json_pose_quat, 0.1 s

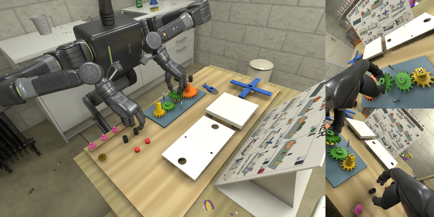R 454 -229 69, 0 0 -100, 96 29 0, 40, tips 15 19 125, 24 74 125, 6 74 125, -10 40 66, -21 39 60. L 449 17 78, 0 0 -100, -94 -33 0, 14, tips 15 -31 124, 24 -60 126, 6 -59 125, -10 -43 56, -22 -42 51. Base. Camera 879 -467 519, -57 52 -64, 72 69 -8
{"right": {"position": [0.454, -0.229, 0.069], "rotation": [0.001, 0.595, 0.803, 0.000], "gripper": 0.040, "thumb": [0.015, 0.019, 0.125], "index": [0.024, 0.074, 0.125], "middle": [0.006, 0.074, 0.125], "ring": [-0.010, 0.040, 0.066], "little": [-0.021, 0.039, 0.060]}, "left": {"position": [0.449, 0.017, 0.078], "rotation": [0.001, 0.815, -0.579, -0.001], "gripper": 0.014, "thumb": [0.015, -0.031, 0.124], "index": [0.024, -0.060, 0.126], "middle": [0.006, -0.059, 0.125], "ring": [-0.010, -0.043, 0.056], "little": [-0.022, -0.042, 0.051]}, "base": [0.000, 0.000, 0.000]}

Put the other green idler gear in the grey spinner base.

{"right": {"rotation": [0.001, 0.595, 0.803, -0.001], "index": [0.024, 0.075, 0.125], "ring": [-0.010, 0.040, 0.065], "little": [-0.021, 0.039, 0.059]}, "left": {"position": [0.449, 0.018, 0.078], "gripper": 0.000, "thumb": [0.016, -0.042, 0.121], "index": [0.023, -0.052, 0.123], "middle": [0.006, -0.056, 0.123], "ring": [-0.011, -0.042, 0.056], "little": [-0.021, -0.041, 0.052]}}
